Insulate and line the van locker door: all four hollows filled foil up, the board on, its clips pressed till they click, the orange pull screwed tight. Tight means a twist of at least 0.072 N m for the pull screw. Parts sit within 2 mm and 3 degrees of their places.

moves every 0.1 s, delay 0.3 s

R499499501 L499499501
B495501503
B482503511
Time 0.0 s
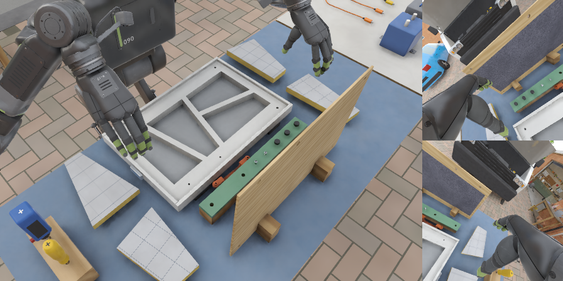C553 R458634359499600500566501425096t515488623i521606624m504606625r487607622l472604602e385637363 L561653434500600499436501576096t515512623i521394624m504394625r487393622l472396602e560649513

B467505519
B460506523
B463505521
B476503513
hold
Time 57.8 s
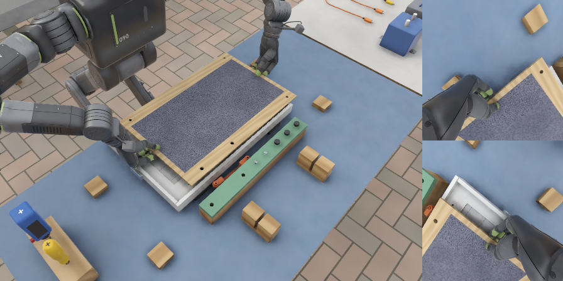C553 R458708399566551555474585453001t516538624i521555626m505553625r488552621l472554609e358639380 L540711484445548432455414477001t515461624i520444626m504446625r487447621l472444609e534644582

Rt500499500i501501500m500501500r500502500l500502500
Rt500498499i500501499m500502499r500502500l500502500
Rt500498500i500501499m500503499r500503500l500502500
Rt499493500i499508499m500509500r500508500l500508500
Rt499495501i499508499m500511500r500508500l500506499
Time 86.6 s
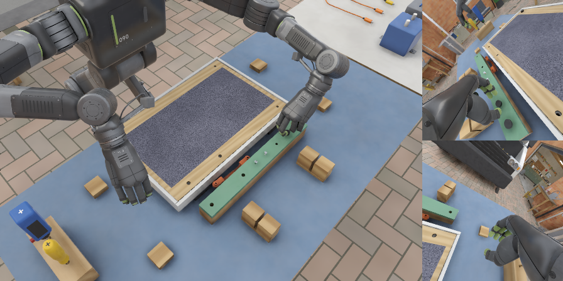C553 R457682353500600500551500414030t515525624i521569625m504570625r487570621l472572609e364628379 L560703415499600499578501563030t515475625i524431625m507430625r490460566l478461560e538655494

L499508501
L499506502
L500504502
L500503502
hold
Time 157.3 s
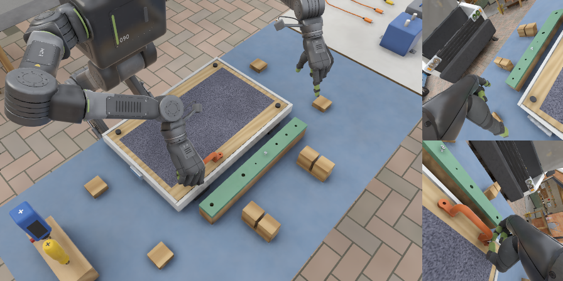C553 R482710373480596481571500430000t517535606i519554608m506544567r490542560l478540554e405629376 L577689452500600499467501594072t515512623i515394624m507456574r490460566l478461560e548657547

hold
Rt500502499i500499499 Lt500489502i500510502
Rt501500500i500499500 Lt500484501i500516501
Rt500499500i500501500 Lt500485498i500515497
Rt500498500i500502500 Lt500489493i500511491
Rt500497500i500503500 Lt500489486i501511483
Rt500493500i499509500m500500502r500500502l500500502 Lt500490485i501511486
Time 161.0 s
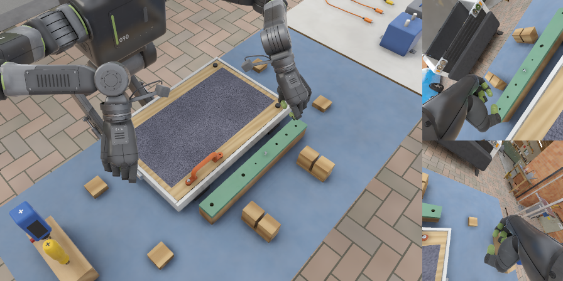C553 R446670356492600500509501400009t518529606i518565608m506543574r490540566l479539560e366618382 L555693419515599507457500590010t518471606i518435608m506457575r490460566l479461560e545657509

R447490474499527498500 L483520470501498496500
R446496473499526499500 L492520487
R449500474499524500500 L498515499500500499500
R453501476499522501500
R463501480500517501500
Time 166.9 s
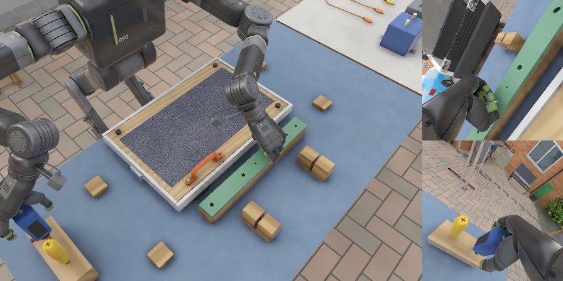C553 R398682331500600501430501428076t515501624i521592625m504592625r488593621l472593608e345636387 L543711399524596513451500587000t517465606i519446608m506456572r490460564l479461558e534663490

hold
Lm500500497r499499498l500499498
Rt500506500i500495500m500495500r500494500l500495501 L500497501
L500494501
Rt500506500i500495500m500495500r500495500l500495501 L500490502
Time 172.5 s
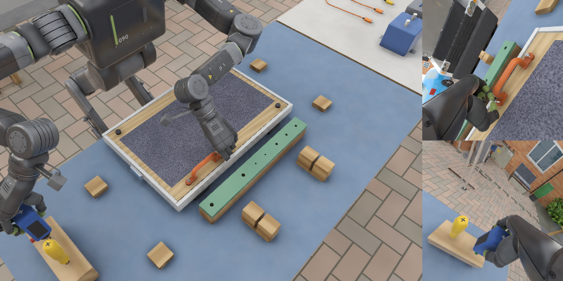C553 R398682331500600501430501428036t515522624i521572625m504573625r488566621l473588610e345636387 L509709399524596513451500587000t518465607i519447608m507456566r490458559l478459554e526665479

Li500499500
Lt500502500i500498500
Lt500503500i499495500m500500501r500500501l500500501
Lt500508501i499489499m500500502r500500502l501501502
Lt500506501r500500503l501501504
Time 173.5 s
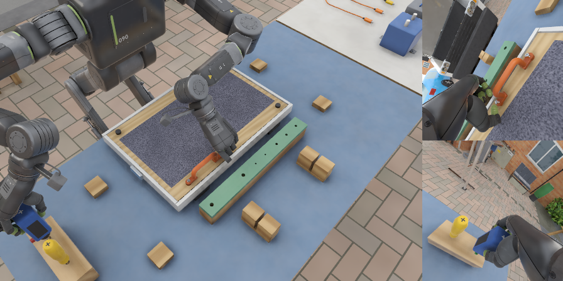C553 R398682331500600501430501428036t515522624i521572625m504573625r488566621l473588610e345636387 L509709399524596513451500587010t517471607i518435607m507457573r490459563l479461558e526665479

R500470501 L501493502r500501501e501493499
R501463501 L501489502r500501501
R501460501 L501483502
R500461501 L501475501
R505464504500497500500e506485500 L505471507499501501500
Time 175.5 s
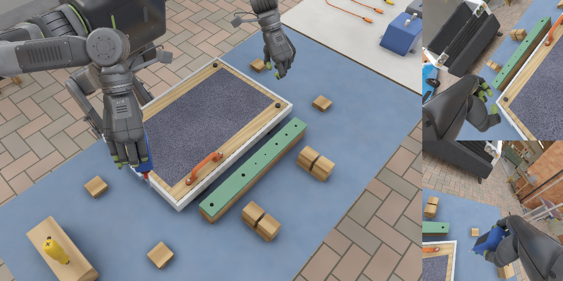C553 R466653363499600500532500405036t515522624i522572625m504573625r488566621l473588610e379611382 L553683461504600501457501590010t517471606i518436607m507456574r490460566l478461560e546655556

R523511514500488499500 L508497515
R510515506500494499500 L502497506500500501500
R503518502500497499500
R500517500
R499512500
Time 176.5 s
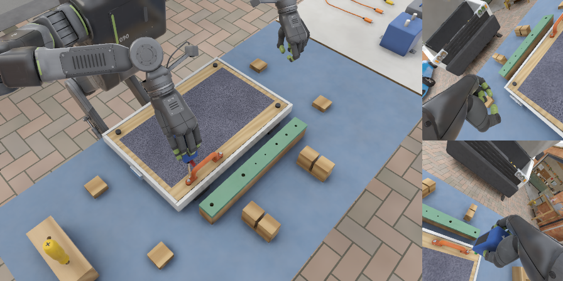C553 R484664374500600500558500419036t516522624i522572625m504573626r488566621l473588610e390613380 L561681473500600499458501591010t517471606i518436607m507456574r490460566l478461560e542653568

R498499499 L498499499
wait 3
R498499500
R497501499500500501500
R497502499
R498501500
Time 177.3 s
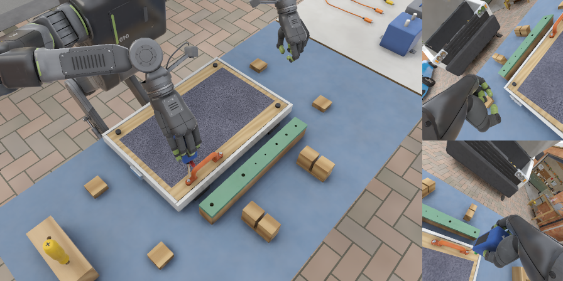C553 R484664374500600500558500419036t516522624i522572625m504573626r488566621l473588610e390613380 L561681472500600499458501591010t517471606i518436607m507456574r490460566l478461560e542653568

R499500501
R499500501
hold
R499500500
Rt505534488
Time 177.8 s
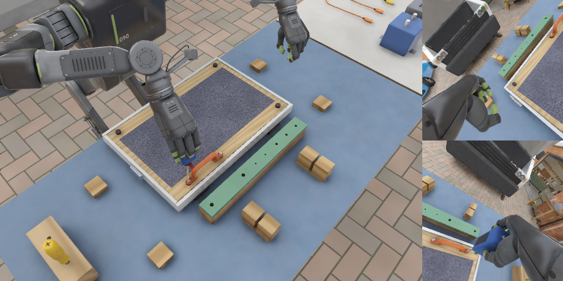C553 R483666374499600500558501419036t516522624i522572625m504573626r488566621l473588610e390614380 L561681472500600499458501591010t517471606i518436607m507456574r490460566l478461560e542653568

R498499501
hold
hold
hold
R499499500
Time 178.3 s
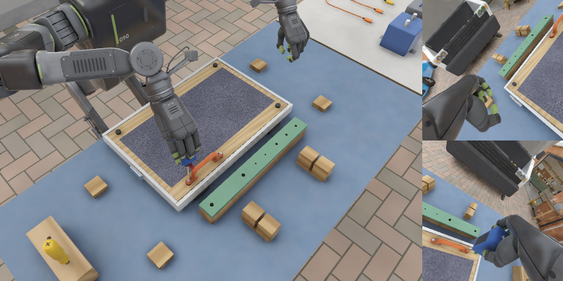C553 R483667374499600500558501419036t518521624i522572625m504572626r488566621l473588610e390614380 L561681472500600499458501591010t517471606i518436607m507456574r490460566l478461560e542653568

R499502500t501535488i498478494
R498504500
R498505501
R498506500500501501500
hold
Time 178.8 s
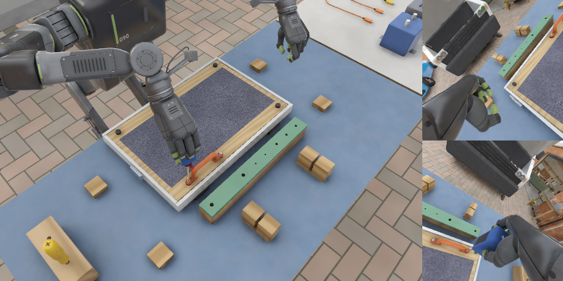C553 R483667374499600499558500419035t517521624i520572625m504572626r488566621l473588610e390614379 L561681472500600499458501591010t517471606i518436607m507456574r490460566l478461560e542653568

R498505500
hold
hold
hold
hold
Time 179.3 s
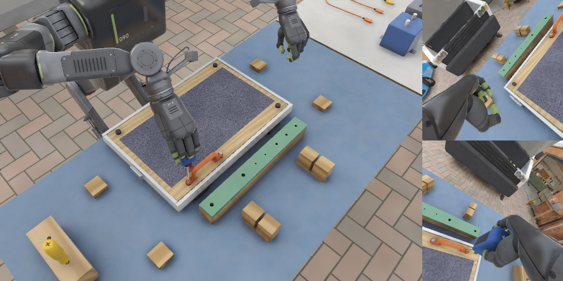C553 R483667374499600499558500418035t517521624i520572625m504572626r488566621l473588610e390614379 L561681473500600499458501591010t517471606i518436607m507456574r490460566l478461560e542653568

hold
Rt501534488
R498505500501501500500
hold
hold
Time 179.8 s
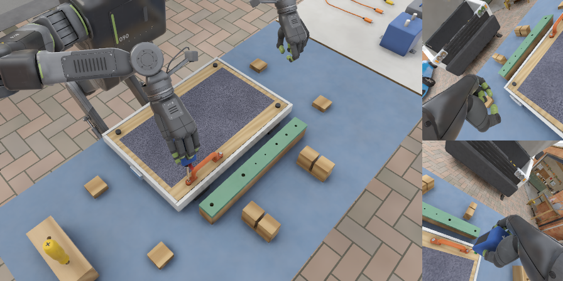C553 R483667374499600499558500418035t517521624i520572625m504572626r488566621l473588610e390614379 L561681472500600499458501591010t517471606i518436607m507456574r490460566l478461560e542653568

hold
hold
R498505500
R498505500500501501500
hold
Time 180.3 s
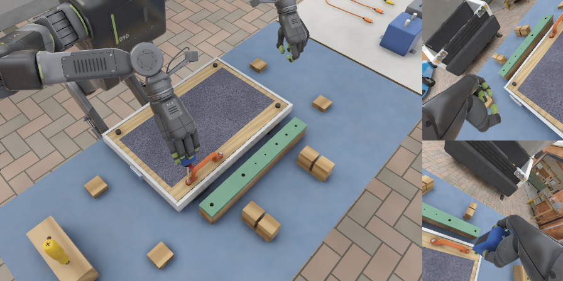C553 R483667374500600499557500418035t516521624i520572625m504572626r488566621l473588610e390614379 L561681472500600499458501591010t517471606i518436607m507456574r490460566l478461560e542653568

hold
hold
R498505500
hold
Rt501534488m501487495
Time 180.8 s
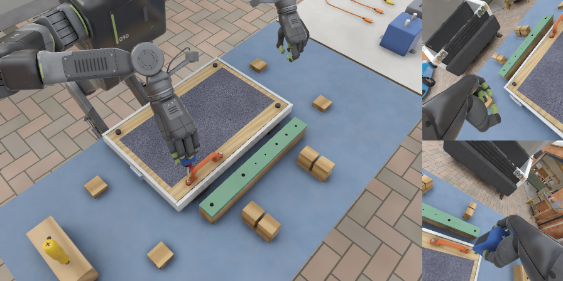C553 R483668374499600499556500417035t516521624i520572625m504572626r488566621l473588610e391614379 L561681472500600499458501591010t517471606i518436607m507456574r490460566l478461560e542653568

R498505500
hold
R498505500
hold
hold
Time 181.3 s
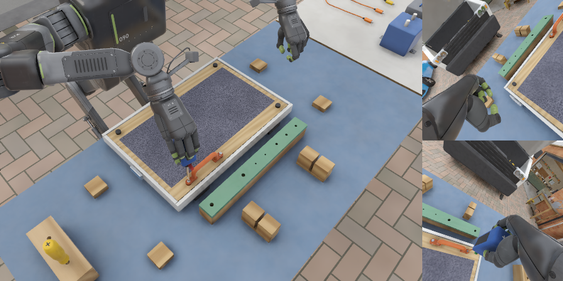C553 R483668374499600499556500417036t515522624i520572625m504572625r488566621l473588610e391614379 L561681472500600499458501591010t517471606i518436607m507456574r490460566l478461560e542653568

R498506500501501501500
hold
R498505500
hold
hold
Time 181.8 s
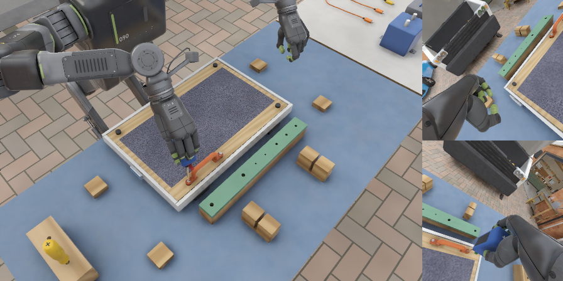C553 R483668374499600499556500417036t515522624i520572625m504572625r488566621l473588610e391614379 L561681473500600499458501591010t517471606i518436607m507456574r490460566l478461560e542653568

hold
R498505500
hold
R498505500500501501500
hold
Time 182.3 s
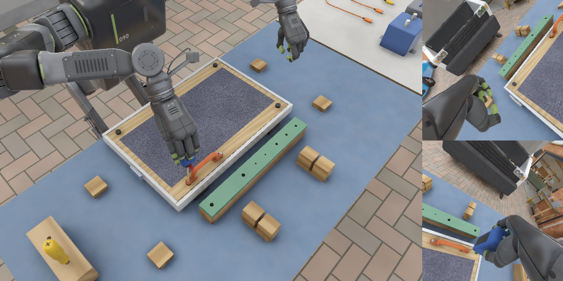C553 R483668374499600499556500417036t515522624i520572625m504572625r488566621l473588610e391614379 L561681472500600499458501591010t517471606i518436607m507456574r490460566l478461560e542653568

R498506500
hold
R498505500
hold
hold
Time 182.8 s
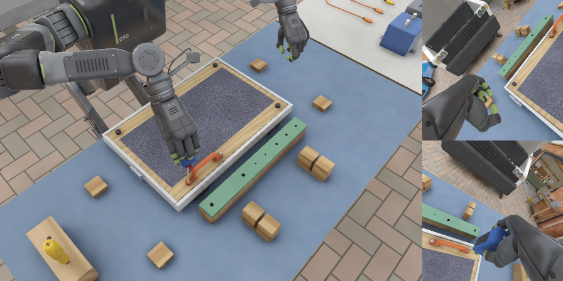C553 R483668374499600499555500417036t515522624i520572625m504572625r488566621l473588610e391614379 L561681473500600499458501591010t517471606i518436607m507456574r490460566l478461560e542653568

hold
R498506500
R498505500501501500500
Rt506534489i500479494
R499498500500500500500
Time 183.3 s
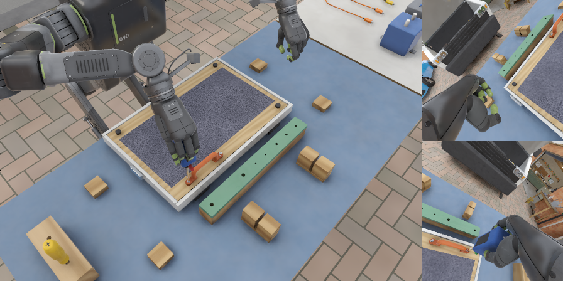C553 R483668374499600499555500417036t513522624i520572625m504573625r488566621l473588610e391614379 L561681472500600499458501591010t517471606i518436607m507456574r490460566l478461560e542653568

hold
Rt509535488m499485495
R498499500
Rt511535488
hold
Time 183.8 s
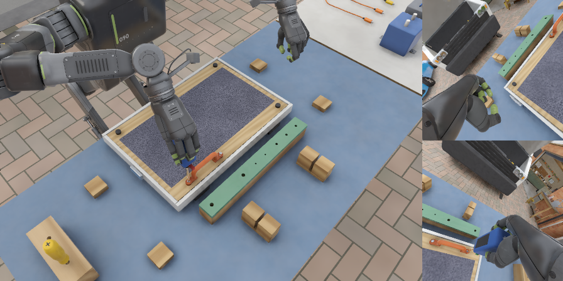C553 R483668374499600499556500417036t510521624i522571625m505573625r488566621l473588610e391614379 L561681472500600499458501591010t517471606i518436607m507456574r490460566l478461560e542653568

R499491500
R500482500
R500471501
R499460502t504536487m500488496
R502471509
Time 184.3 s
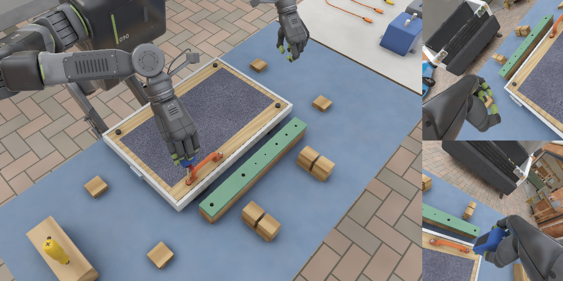C553 R483668373498600500555501417036t515521624i521571626m504572626r488566621l473588610e391614380 L561681472500600499458501591010t517471606i518436607m507456574r490460566l478461560e542653568

R511477513t499536487m501490497
R522486521500499501500
R531495530e534487511
R535499538500498500500e540488514
R535498540e541490516
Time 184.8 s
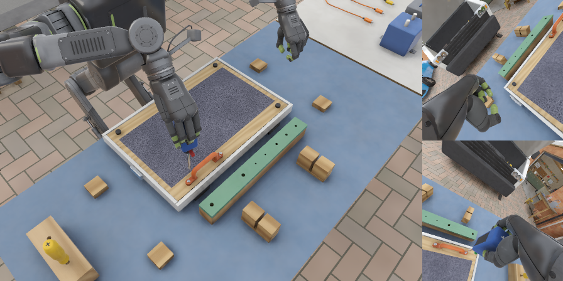C553 R488653379499600499556500417036t515521624i521572626m504572625r488566621l473588610e397608383 L560681472500600499458501591010t517471606i518436607m507456574r490460566l478461560e542653568

R527502532500499500500e534495514
R519508522e525500509
R509515511e515505503
R502518503e506507498
R498519499e503508496
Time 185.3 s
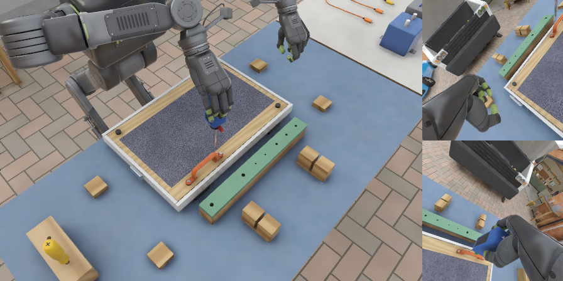C553 R505655397498600499557501418036t515521624i521572626m504572626r488566621l473588610e416604390 L561681473500600499458501591010t517471606i518436607m507456574r490460566l478461560e542653568

R498515500e502506497
R498509501e503504499
Re501501500
hold
hold
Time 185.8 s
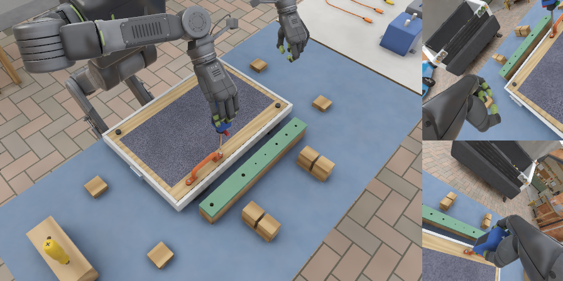C553 R506664397498600499557500418036t514521624i521572626m504572626r488566621l473588610e418607389 L561681472500600499458501591010t517471606i518436607m507456574r490460566l478461560e542653568

hold
hold
R499500499
R500502498500499499500
R499502498
R498501499
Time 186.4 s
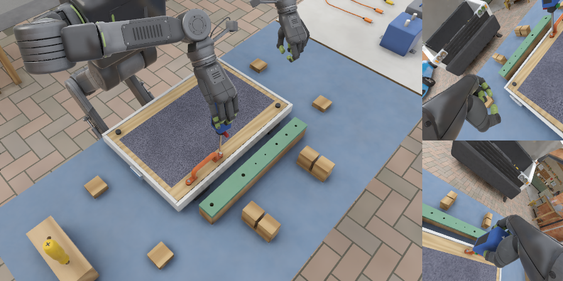C553 R506665397498600499557500418036t514521624i521572626m504572626r488566621l473588610e418607389 L561681472500600499458501591010t517471606i518436607m507456574r490460566l478461560e542653568

R498501500
R499501501
R498500500
hold
R497500499
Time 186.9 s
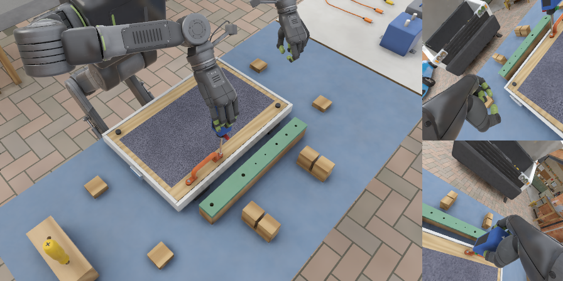C553 R506666397499600499558500419036t514521624i521572626m504572626r488566621l473588610e418608388 L561681472500600499458501591010t517471606i518436607m507456574r490460566l478461560e542653568

R498501500
hold
hold
hold
R498499500
R498497500
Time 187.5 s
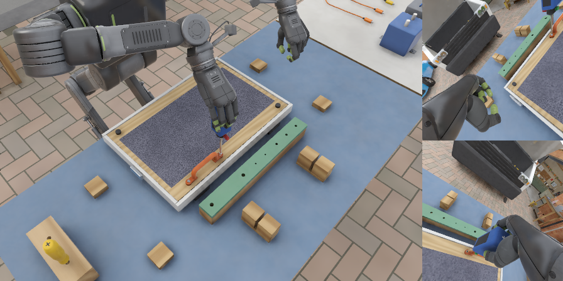C553 R506666397499600499558500419036t514521624i521572626m504572625r488566621l473588610e417608388 L561681472500600499458501591010t517471606i518436607m507456574r490460566l478461560e542653568

R499495500
R499494500
R498494500500500500500t505535487m500488496
hold
hold
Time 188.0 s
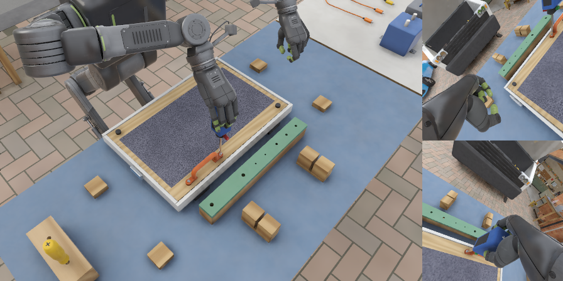C553 R506666397499600499558500419036t514521624i521572626m504572626r488566621l473588610e417608388 L561681472500600499458501591010t517471606i518436607m507456574r490460566l478461560e542653568

hold
hold
R499498501
R499499502
R498500502
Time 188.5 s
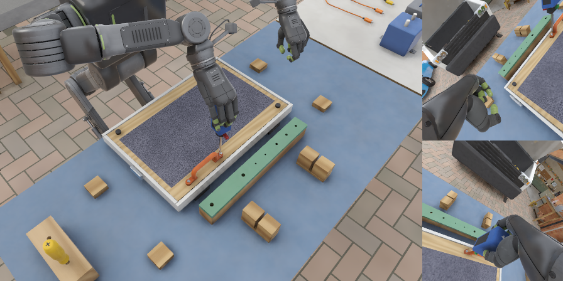C553 R506665397499600499558500419036t516521624i521572626m504572626r488566621l473588610e417608388 L561681472500600499458501591010t517471606i518436607m507456574r490460566l478461560e542653568

R498501500
R498501500
R498501500t502535488
hold
R498499500
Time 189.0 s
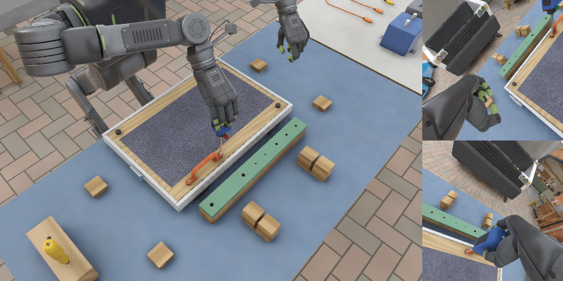C553 R506666397499600499558500419036t516521624i521572626m504572626r488566621l473588610e418608388 L561681472500600499458501591010t517471606i518436607m507456574r490460566l478461560e542653568

R498499500
R499500499
hold
hold
hold
R498500500
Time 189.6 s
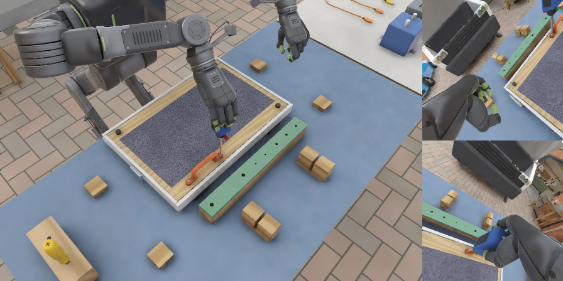C553 R506667397499600499558500419036t515521624i521572626m504572626r488566621l473588610e418608388 L561681472500600499458501591010t517471606i518436607m507456574r490460566l478461560e542653568

R498502500
R498503500
R498503500
R498503500500501500500
R498504500
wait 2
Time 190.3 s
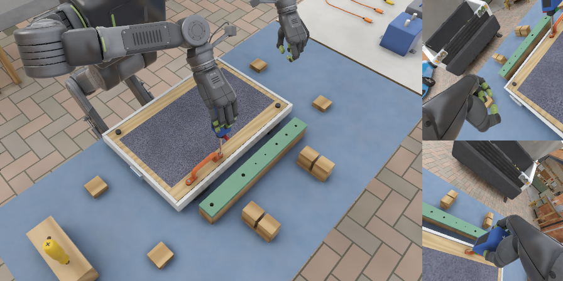C553 R506667397499600499558500419036t515521624i521572626m504573625r488566621l473588610e418609388 L561681472500600499458501591010t517471606i518436607m507456574r490460566l478461560e542653568

hold
R499504500
hold
R498504500
hold
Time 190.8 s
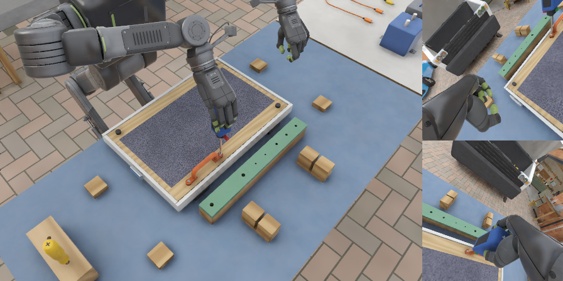C553 R506667397499600499557500418036t514522624i521572626m504573625r488566621l473588610e418609388 L561681472500600499458501591010t517471606i518436607m507456574r490460566l478461560e542653568

hold
R498504499501501500500
hold
R498504500
hold
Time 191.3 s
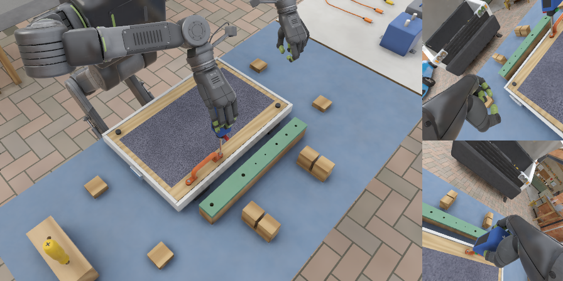C553 R506668397500600500557500418036t514522624i521572626m504573625r488566621l473588610e418609388 L561681472500600499458501591010t517471606i518436607m507456574r490460566l478461560e542653568

hold
hold
R498504500
hold
R498504500500501501500
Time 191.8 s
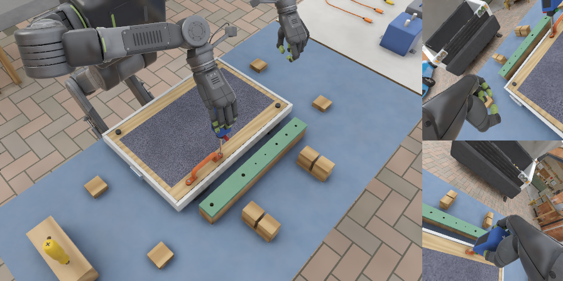C553 R506668397500600500557500418036t514522624i521572626m504573625r488566621l473588610e418609388 L561681472500600499458501591010t517471606i518436607m507456574r490460566l478461560e542653568

hold
hold
R498504500
hold
R498504500
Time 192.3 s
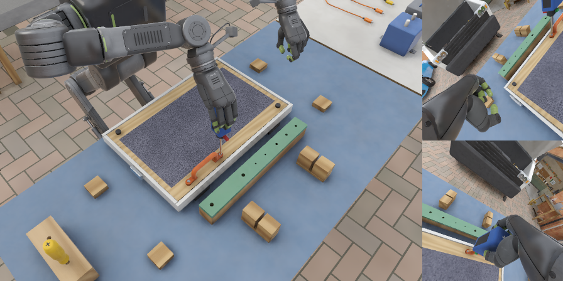C553 R506668397499600500556500417036t514522624i521572626m504573625r488566621l473588610e418609388 L561681472500600499458501591010t517471606i518436607m507456574r490460566l478461560e542653568

hold
hold
R498505500500501500500
hold
R498504500
